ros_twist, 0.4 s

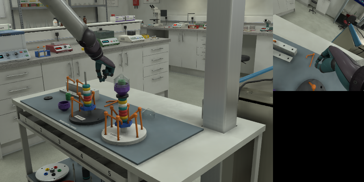R 608 -174 152, -4 23 -97, 100 -5 -6, 0, tips 15 40 124, 17 54 125, 7 44 73, -10 40 66, -21 39 59. Base. Camera -159 -1251 486, 64 71 -29, 73 -68 -3

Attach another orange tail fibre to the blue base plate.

twist: {linear: {x: 0.054, y: 0.008, z: -0.057}, angular: {x: -0.36, y: -0.09, z: 0.86}}
gripper: {position: 0.016}
thumb: {thumb_x: 0.000, thumb_y: -0.025, thumb_z: 0.000}
index: {index_x: 0.000, index_y: 0.022, index_z: 0.000}
middle: {middle_x: 0.000, middle_y: -0.001, middle_z: 0.003}
ring: {ring_x: 0.000, ring_y: 0.000, ring_z: 0.000}
little: {little_x: 0.000, little_y: 0.000, little_z: 0.000}
cmd_vel: {linear: {x: 0.000, y: 0.000}, angular: {z: 0.000}}
